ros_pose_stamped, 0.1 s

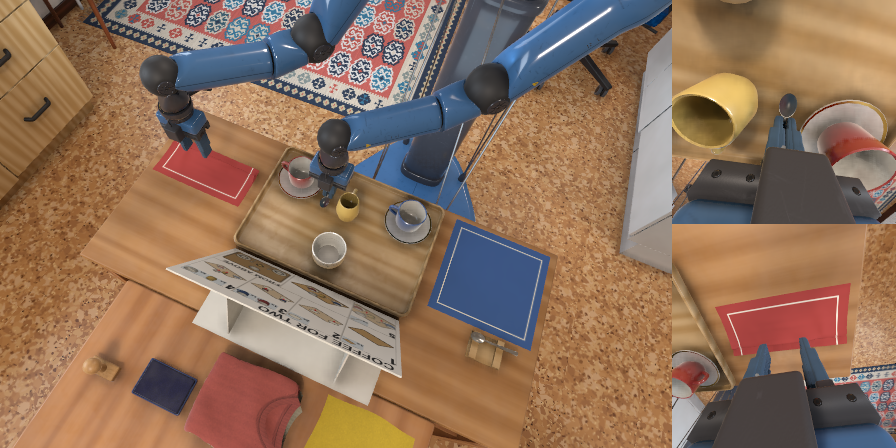R 475 -543 95, 0 7 -100, 1 -100 -7, 43. L 406 -218 23, 0 0 -100, -1 -100 0, 5. Base. Camera 891 -58 926, -41 -11 -91, -40 91 7
right_pose: {position: {x: 0.4749, y: -0.5427, z: 0.0954}, orientation: {x: -0.999, y: -0.003, z: 0.002, w: 0.034}}
right_gripper: {position: 0.0430}
left_pose: {position: {x: 0.4062, y: -0.2182, z: 0.0225}, orientation: {x: -1.000, y: 0.003, z: 0.001, w: 0.001}}
left_gripper: {position: 0.0052}
base: {forward: 0.0000, left: 0.0000, turn_left: 0.000}

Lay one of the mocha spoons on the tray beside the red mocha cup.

right_pose: {position: {x: 0.4749, y: -0.5426, z: 0.0954}, orientation: {x: -0.999, y: -0.003, z: 0.002, w: 0.034}}
left_pose: {position: {x: 0.4064, y: -0.2184, z: 0.0212}, orientation: {x: -1.000, y: 0.003, z: 0.001, w: 0.001}}
left_gripper: {position: 0.0013}
base: {forward: 0.0000, left: 0.0001, turn_left: 0.000}
